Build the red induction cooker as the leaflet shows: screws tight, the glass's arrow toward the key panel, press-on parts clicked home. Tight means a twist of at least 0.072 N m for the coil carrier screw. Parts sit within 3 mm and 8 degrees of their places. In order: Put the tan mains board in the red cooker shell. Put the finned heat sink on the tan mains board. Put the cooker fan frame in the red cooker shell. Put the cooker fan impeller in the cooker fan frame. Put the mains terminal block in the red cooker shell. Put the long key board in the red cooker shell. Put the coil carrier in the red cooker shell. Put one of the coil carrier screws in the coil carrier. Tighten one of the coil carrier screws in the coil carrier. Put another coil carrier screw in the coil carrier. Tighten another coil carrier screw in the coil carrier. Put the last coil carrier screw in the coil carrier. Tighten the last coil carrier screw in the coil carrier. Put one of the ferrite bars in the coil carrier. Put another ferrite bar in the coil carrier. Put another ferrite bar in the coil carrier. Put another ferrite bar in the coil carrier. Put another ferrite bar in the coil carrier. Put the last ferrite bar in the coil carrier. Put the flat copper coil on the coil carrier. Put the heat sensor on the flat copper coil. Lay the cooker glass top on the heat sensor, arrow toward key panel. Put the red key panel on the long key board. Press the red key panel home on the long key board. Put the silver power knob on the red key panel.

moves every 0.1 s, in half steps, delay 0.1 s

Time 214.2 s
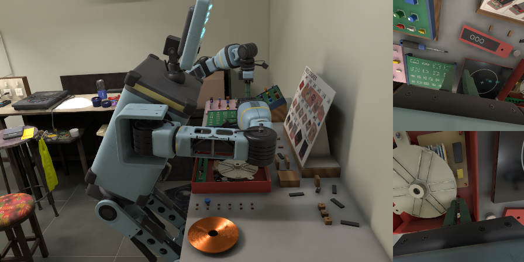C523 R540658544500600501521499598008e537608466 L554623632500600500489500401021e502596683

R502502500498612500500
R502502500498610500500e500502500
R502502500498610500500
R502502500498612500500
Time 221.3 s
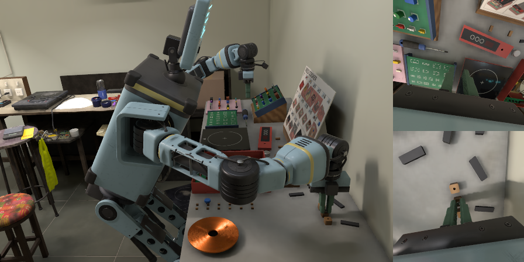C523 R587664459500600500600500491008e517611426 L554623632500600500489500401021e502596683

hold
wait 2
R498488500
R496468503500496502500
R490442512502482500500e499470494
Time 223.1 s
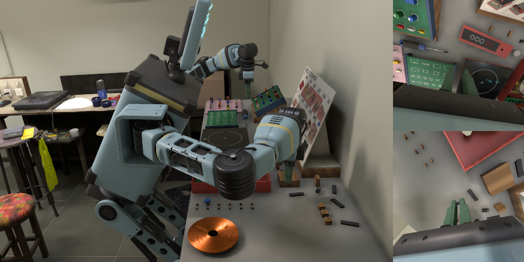C523 R561648483500600500528500596008e514605422 L554623632500600500489500401021e502596683

R457500541500432502500e505496503
R457500539500432500500
R457498539502434500500
R457500541502432502500
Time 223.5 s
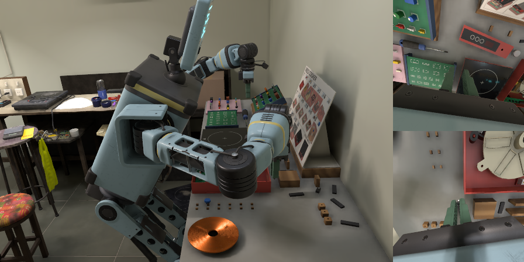C523 R552648491500600500478500598008e516604424 L554623632500600500489500401021e502596683

R457502541500432502500
R457502541500434500500
R457502539502434500500e513498516
R458504537502436502500e514498518
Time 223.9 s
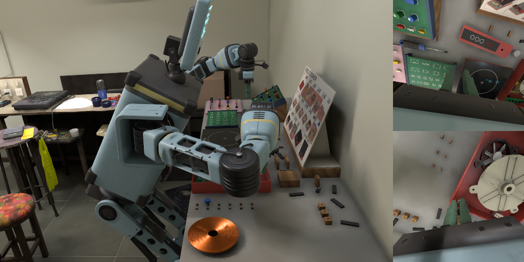C523 R543649500500600500433500574008e519605427 L554623632500600500489500401021e502596683

R462508534500442502500e516504519
R472514526500458500500e511508512
R485518515500476500500
R493512505
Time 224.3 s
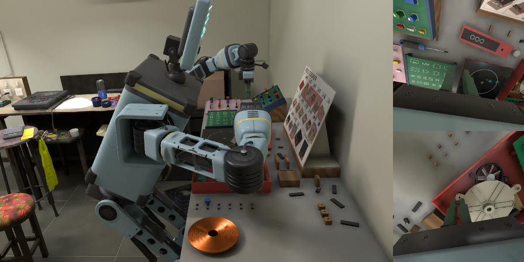C523 R537651505500600500413500549008e521606430 L554623632500600500489500401021e502596683

hold
R500500500502500500500
hold
R500500500500500500500
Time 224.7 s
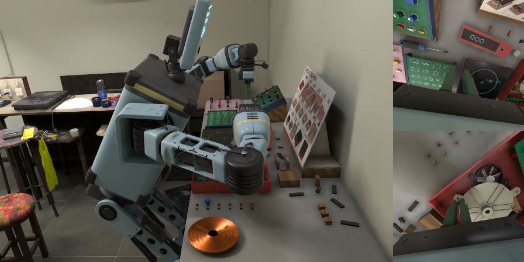C523 R536652506500600501413499548008e521607430 L554623632500600500489500401021e502596683

R502500500
R504506497
R504512497500500498500
R502520498
R500524498
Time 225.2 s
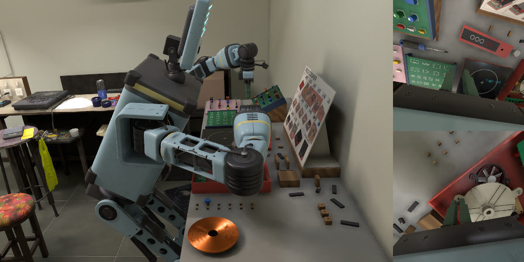C523 R537654505500600500413500548008e521608430 L554623632500600500489500401021e502596683

R500524500
R500520500
hold
hold
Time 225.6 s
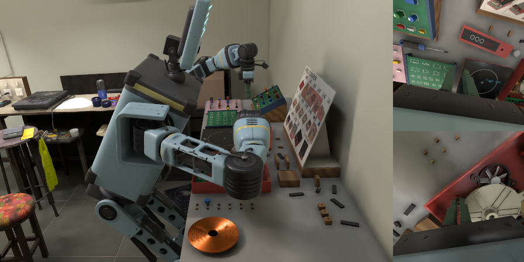C523 R537658505501600501413500548008e520610430 L554623632500600500489500401021e502596683

R500506498500544500500
R500506500500590500500
R500506500500608500500e500504500
R500506500500610500500
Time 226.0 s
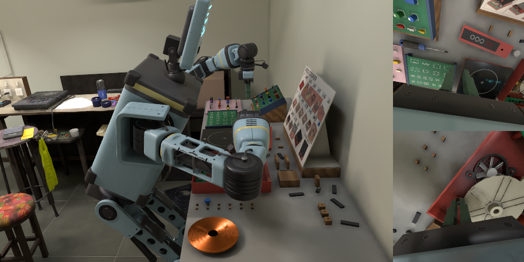C523 R537658505501600501440500580008e520611430 L554623632500600500489500401021e502596683

R500506500500612502500
R500506500500610502500
R500506500500610500500e500506500
R500506500500612500500
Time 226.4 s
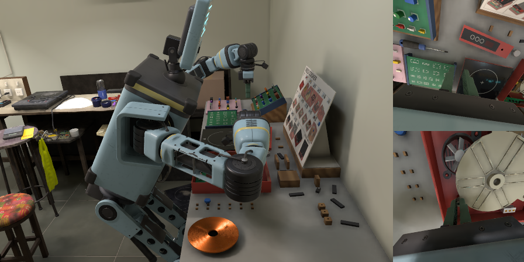C523 R537658505501600501516499599008e520612430 L554623632500600500489500401021e502596683

R502506502500610502500
R502506502500610502500
R502506502500610500500e500504500
R502506502500610500500
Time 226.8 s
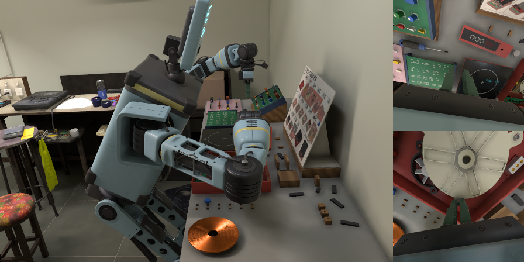C523 R537658505501600501583499556008e520613430 L554623631500600500489500401021e502596683

R502506502500610500500
R502506502500610500500
R504506499502610500500e498506498
R504506499502610500500
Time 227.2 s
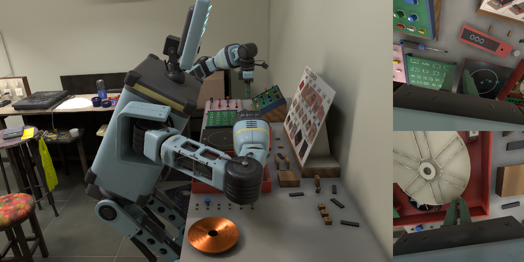C523 R537658505501600500598499479008e520614431 L554623631500600500489500401021e502596683

R504506499500610500500
R504506499500610500500
R504506499500612500500
R504506499500610500500e498506498
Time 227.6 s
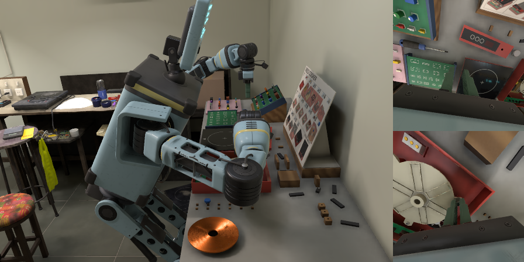C523 R537658505501600500552500415008e520616431 L554623632500600500489500401021e502596683

R504506499500610500500
R504506497500610500500
R504506497502612500500
R502506498500612500500e498506498
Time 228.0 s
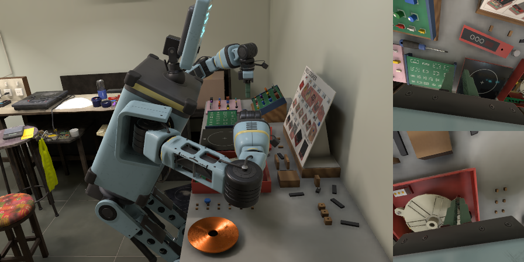C523 R537658505500600500475501403008e520618431 L554623632500600500489500401021e502596683

R502506498500610500500
R502506498500610500500
R502506498500612500500
R502506498500604500500e498508500
